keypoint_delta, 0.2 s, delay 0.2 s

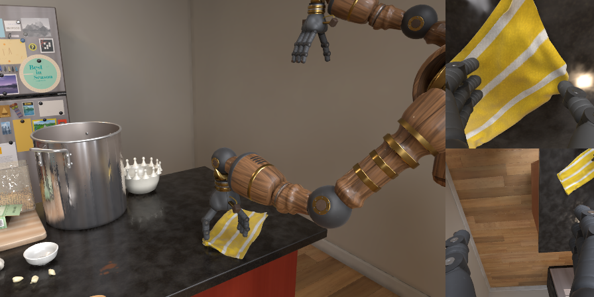R 323 53 1328, 0 100 0, -83 0 -56, 126, tips 0 -75 145, 23 74 147, 0 74 147, -23 74 147. L 4 563 1001, 0 100 0, -94 0 -33, 98, tips 0 59 145, 23 -57 147, 0 -57 147, -23 -57 147. Camera 1514, 0 28 96, 100 0 0

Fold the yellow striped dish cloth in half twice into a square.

R500500500 L500517500497501500506500501t500500500i500500500m500500500r500500500
